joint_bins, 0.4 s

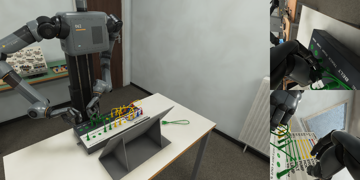R joints -17 70 -53 105 29 42 -27, 347 -234 175, 67 35 -66, 19 77 60, 25, tips 17 26 124, 25 67 124, 6 67 124, -13 40 66. L joints -33 2 -36 98 -162 32 78, 278 -88 96, 59 5 -80, 6 99 11, 4, tips 18 -35 124, 24 -55 124, 6 -55 125, -14 -43 57. Torso joints 901. Base. Camera 1104 -448 763, -68 57 -46, 63 77 2

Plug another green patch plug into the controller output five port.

128 128 128 128 128 128 128 66 128 128 128 128 128 128 128 128 128 128 128 128 129 129 128 127 129 127 128 0 128 128 128 128 128 128 128 128 128 128 128 128 128 128 128 128
